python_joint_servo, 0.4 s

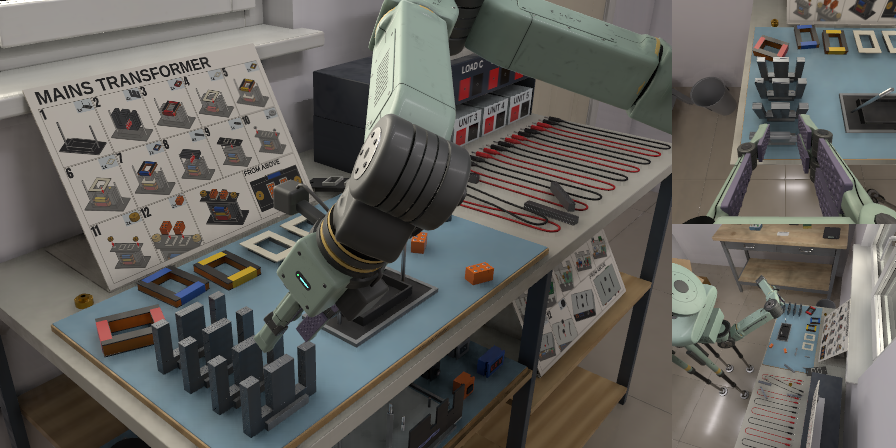R joints -21 109 -99 102 -100 100 128, 528 457 123, 57 -9 -82, -14 -99 1, 35. Torso joints 580. Base. Camera 168 894 512, 51 -74 -44, -83 -56 0
arm.servo_j([-0.362, 1.909, -1.733, 1.783, -1.744, 1.739, 2.235])
arm.gripper.move(0.035)
torso.move(0.580)
base.move(0.000, 0.000, 0.000)

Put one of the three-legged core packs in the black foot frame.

arm.servo_j([-0.379, 1.887, -1.754, 1.766, -1.769, 1.722, 2.235])
